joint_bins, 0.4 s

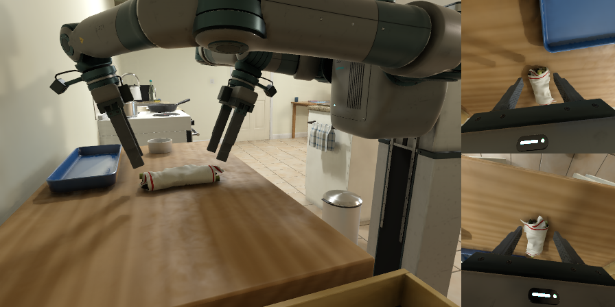R joints 99 9 -96 122 -108 87 -78, 504 67 72, 38 7 -92, -22 98 -1, 84. L joints 96 16 -99 58 112 -98 -125, 692 112 77, -29 -5 -96, 22 -97 -1, 82. Torso joints 661. Base. Camera 539 742 235, -10 -96 -24, -99 11 -2

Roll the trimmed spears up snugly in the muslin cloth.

121 126 136 83 173 127 77 168 135 147 125 185 104 156 167 155 128 128 128 128
